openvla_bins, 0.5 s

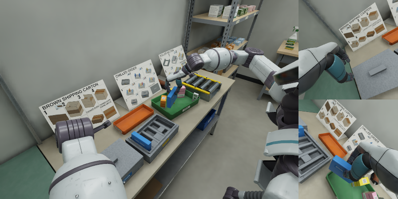R 157 -53 1087, 0 81 58, -94 -20 28, 21, tips 22 31 153, 26 74 154, 6 71 154. L -273 217 622, -1 81 59, 77 38 -52, 48, tips 21 -24 153, 30 -92 155, 6 -92 155. Base. Camera 1671, 1 -81 -59

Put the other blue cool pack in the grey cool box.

103 154 87 125 45 64 13 128 128 128 128 128 128 128 129 129 128 128 128 128 128 128 103 128 128 128 128 128 128 128 128 128 128 128 128
